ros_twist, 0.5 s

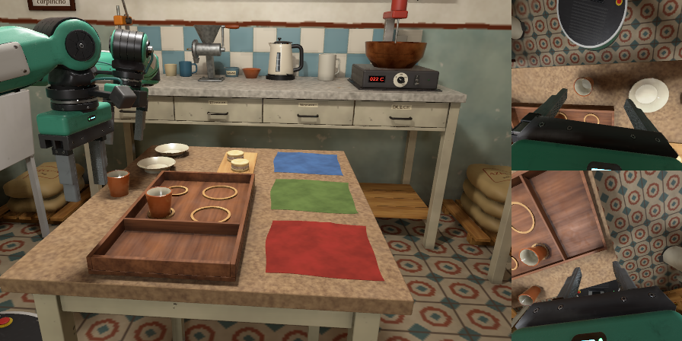R 593 -8 141, 0 0 -100, 18 -98 0, 60. L 413 288 126, -5 -18 -98, -10 98 -17, 110. Base. Camera 1058 -435 373, -37 87 -34, 92 39 1

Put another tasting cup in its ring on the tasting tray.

right_twist: {linear: {x: 0.000, y: 0.000, z: 0.000}, angular: {x: 0.00, y: 0.00, z: 0.00}}
right_gripper: {position: 0.060}
left_twist: {linear: {x: 0.018, y: -0.071, z: -0.001}, angular: {x: 0.22, y: -0.06, z: -0.13}}
left_gripper: {position: 0.110}
cmd_vel: {linear: {x: 0.000, y: 0.000}, angular: {z: 0.000}}
